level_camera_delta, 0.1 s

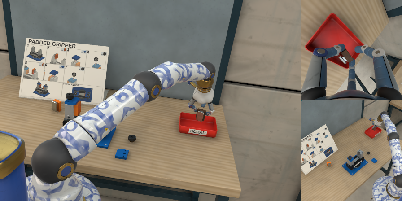R 296 600 1159, 18 88 44, 97 -24 9, 35, tips 0 -28 147, 15 9 144, -27 16 147. Camera 706, 5 45 89, 99 -10 0

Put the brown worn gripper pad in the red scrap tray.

R500517500500500500485t501509497i501500500m508489496
